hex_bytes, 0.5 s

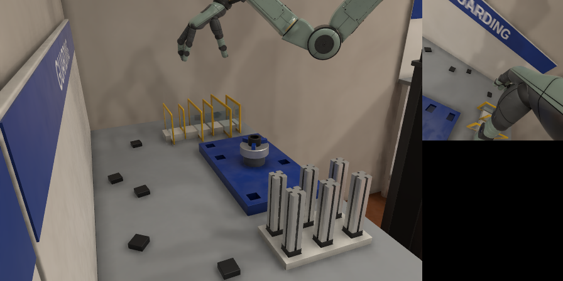R -28 188 1129, 0 100 0, -97 0 -23, 115, tips 19 -13 148, 27 125 149, 5 126 150, -16 126 145. Base. Camera 532, -1 41 91, 100 4 0

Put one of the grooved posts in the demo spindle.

C1F65D8FA7F57FB7C84138038DC8107FE72A81180171D7FF80171D800800800800
